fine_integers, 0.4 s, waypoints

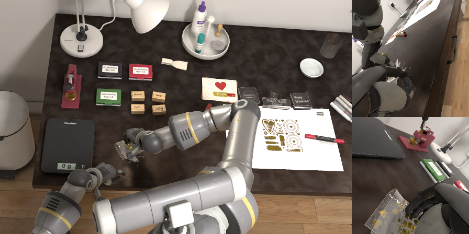R 600 -285 772, 5 2 -100, 95 -30 4, 36, tips 12 14 104, 18 63 105, 4 63 104, -11 63 102, -24 65 92. L 541 -133 781, 0 -14 -99, -3 99 -14, 0, tips 27 -66 79, 24 -92 102, 4 -34 54, -8 -32 50, -18 -32 46. Camera -20 426 2360, 31 -48 -82, -72 -68 12
60007,-28469,77250,25220,18543,843,3621,1249,1418,10354,1752,6259,10508,351,6339,10442,-1056,6329,10212,-2361,6497,9215,54148,-13262,78077,-542,31333,-2181,0,2740,-6588,7926,2401,-9190,10179,438,-3374,5376,-840,-3191,4957,-1844,-3172,4558

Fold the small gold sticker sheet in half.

60047,-28562,76750,25211,18543,810,6320,1083,-396,10288,1752,6859,10508,312,7562,10520,-1056,6929,10212,-2261,7097,9215,54184,-13275,78062,-544,31335,-2175,0,2739,-6585,7920,2395,-9157,10205,442,-3415,5347,-843,-3195,4941,-1852,-3105,4617
